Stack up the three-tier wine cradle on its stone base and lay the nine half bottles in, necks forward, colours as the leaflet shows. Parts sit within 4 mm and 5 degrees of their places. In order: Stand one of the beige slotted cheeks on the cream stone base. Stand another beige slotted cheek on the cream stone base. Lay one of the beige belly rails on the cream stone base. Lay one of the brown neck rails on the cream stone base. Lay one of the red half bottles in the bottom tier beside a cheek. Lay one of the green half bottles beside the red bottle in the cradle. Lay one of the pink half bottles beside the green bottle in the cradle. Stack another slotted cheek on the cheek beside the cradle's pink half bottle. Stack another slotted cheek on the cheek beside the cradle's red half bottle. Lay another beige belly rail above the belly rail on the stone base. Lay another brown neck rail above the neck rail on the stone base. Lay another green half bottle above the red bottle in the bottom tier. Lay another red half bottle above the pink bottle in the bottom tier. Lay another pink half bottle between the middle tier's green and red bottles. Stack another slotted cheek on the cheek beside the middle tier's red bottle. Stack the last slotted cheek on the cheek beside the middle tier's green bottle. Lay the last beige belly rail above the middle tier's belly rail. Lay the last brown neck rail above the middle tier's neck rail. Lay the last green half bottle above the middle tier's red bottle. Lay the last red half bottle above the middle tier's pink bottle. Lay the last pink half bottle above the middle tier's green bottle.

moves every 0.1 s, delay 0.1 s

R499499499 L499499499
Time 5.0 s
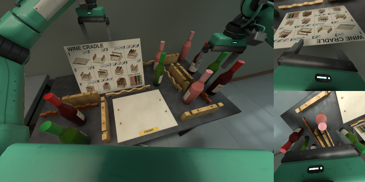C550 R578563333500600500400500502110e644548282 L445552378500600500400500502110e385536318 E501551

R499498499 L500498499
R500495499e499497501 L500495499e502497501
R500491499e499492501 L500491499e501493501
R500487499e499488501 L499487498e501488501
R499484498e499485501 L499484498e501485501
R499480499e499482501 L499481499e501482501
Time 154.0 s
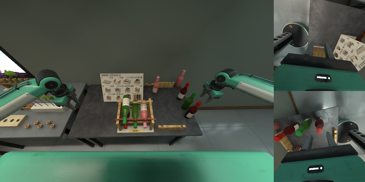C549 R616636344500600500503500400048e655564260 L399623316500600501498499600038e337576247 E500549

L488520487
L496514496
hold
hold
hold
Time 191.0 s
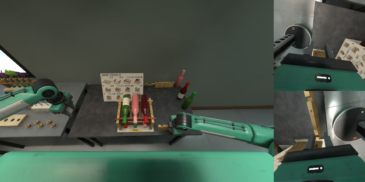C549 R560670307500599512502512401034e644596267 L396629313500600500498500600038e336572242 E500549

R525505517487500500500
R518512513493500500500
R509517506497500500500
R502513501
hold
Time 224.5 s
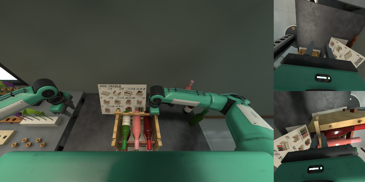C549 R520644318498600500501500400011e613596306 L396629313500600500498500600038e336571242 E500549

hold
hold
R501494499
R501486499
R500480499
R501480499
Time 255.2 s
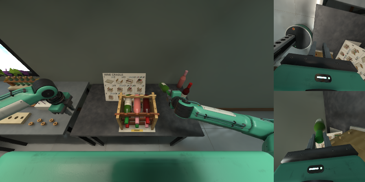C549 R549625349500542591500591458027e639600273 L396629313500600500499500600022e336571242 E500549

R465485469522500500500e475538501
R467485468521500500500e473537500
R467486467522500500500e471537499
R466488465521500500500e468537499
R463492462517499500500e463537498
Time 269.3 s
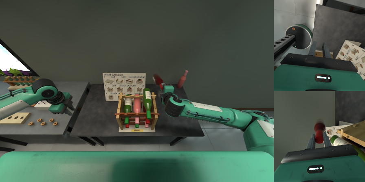C549 R534611349500529596500596471027e624608288 L396629313500600500499500600022e336570242 E500549

R458495463521499500500e457538506
R458497462519499500500e454536505
R458501461515500500500e451541496
R457506460511500500500e449550478
R459510462e453553459
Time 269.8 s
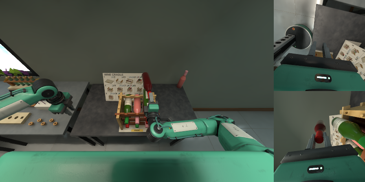C549 R512611329500501600500600499027e600630286 L396629313500600500499500600022e336571242 E500549

R464518465504499500500e461544456
R471527470e471528468
R479532478e482515481
R490528489e494506490
R498518496e500501495
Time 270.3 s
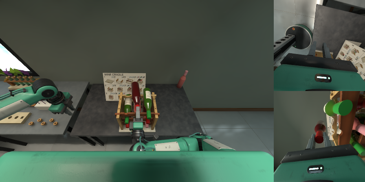C549 R496624315499499600500600501027e587645271 L396629313500600500499500600022e336571242 E500549

R502507499e501499499
R502499499504500501500e500499501
Re499499502
hold
R502497499504503500500
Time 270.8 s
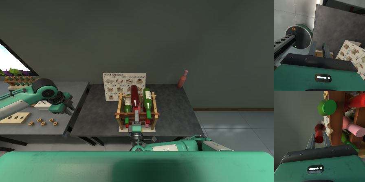C549 R496628315499499600500600501027e587645270 L396629313500600500499500600022e336571242 E500549

R503498499505509501500e484510483
R504501498505511501500e481514474
R503505497504508500500e488511477
R503509498e496507482
R502513499503501500500e500504485
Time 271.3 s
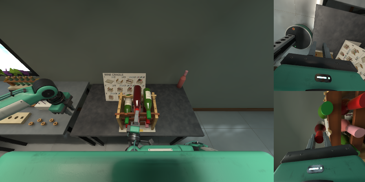C549 R497630315512497599500600503027e582650260 L396629313500600500499500600022e336571242 E500549

R502515499
R501511498
R501507498502500500500
R501503498501499500500
R501501499501500500500
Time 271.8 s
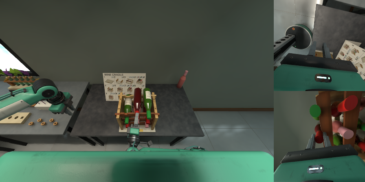C549 R497637314512498599500600502027e583651256 L396629313500600500499500600022e336571242 E500549

R501500499
hold
hold
hold
R501500499499500500514
R501500499499500500511
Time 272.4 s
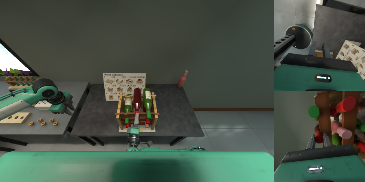C549 R497638315512499599500600501030e582651256 L396629313500600500499500600022e336571242 E500549

hold
hold
R500499492
R499498481
R498498471
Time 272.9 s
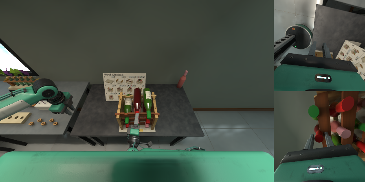C549 R496637311512499599500600501038e582651254 L396629313500600500499500600022e336571242 E500549

R498499466e495506473
R499491471e494506471
R501476484
R507463501500500500511
R514459515
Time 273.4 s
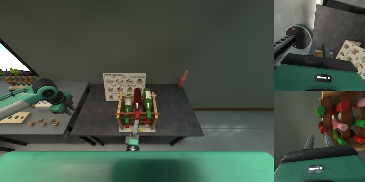C549 R497629302512499599500600501041e580654246 L396629313500600500499500600022e336571243 E500549

R522463527e510494521
R527472535e518491526
R530481541500500500500e525488526
R531488544498499500500e528486524
R532493543494498501500e531484522
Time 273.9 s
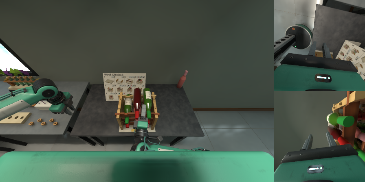C549 R509616320511501599500600499049e590648257 L396629313500600500499500600022e336571242 E500549

R533496539488496501500e533482519
R532498533484494501500e534480516
R531500528482493501500e534478515
R531501525482494501500e534476514
R532501524481494501500e535473514
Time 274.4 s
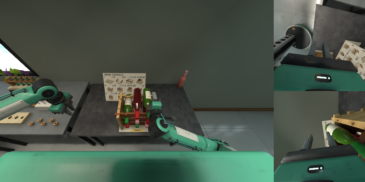C549 R525616338502527596500596473049e607638265 L396629313500600500499500600022e336571242 E500549

R532502522481493500500e535470513
R532502521481493500500e536468513
R533502520482493499500
R535502519482493499500
R536502517481493498500
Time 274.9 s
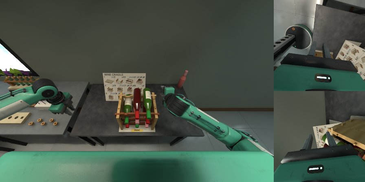C549 R542617350491557582506582444049e625621270 L396629313500600500499500600022e336571242 E500549

R537502516481494498500
R536501515482494498500
R536501514482493497500
R536501515482493496500
R537502515482494496500
